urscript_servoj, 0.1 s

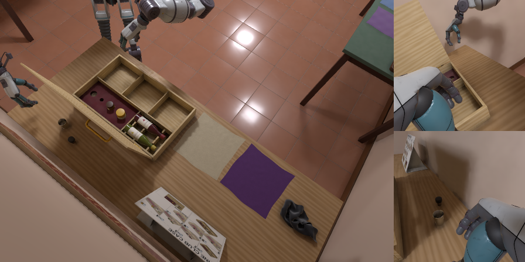R joints 56 70 -36 98 84 -52 30, 716 -418 954, -6 48 -87, 99 -6 -10, 57, tips 21 19 153, 30 97 155, 6 97 155. L joints 54 53 -29 138 77 -79 11, 472 119 1021, -14 -10 -98, -57 82 0, 59, tips 21 -18 153, 30 -98 154, 5 -98 155. Torso joints 480. Base. Camera 1560 218 2197, -38 14 -91, 18 98 8
servoj([0.9805, 1.2184, -0.6252, 1.7161, 1.4691, -0.9099, 0.5288]) # right
rq_move(133) # right
set_thumb([0.021, 0.019, 0.153]) # right
set_index([0.030, 0.097, 0.155]) # right
set_middle([0.006, 0.097, 0.155]) # right
servoj([0.9368, 0.9307, -0.5068, 2.4030, 1.3400, -1.3789, 0.1878]) # left
rq_move(128) # left
set_thumb([0.021, -0.018, 0.153]) # left
set_index([0.030, -0.098, 0.154]) # left
set_middle([0.005, -0.098, 0.155]) # left
set_torso([0.480])
set_base([0.000, 0.000, 0.0000])

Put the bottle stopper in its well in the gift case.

servoj([1.0485, 1.1170, -0.6454, 1.6267, 1.4089, -0.9552, 0.5141]) # right
rq_move(134) # right
set_thumb([0.021, 0.020, 0.153]) # right
set_index([0.030, 0.096, 0.155]) # right
set_middle([0.006, 0.096, 0.155]) # right
servoj([0.9350, 0.9316, -0.5059, 2.4024, 1.3412, -1.3772, 0.1865]) # left
set_thumb([0.021, -0.019, 0.153]) # left
set_middle([0.005, -0.097, 0.155]) # left
set_base([0.000, 0.000, -0.0001])
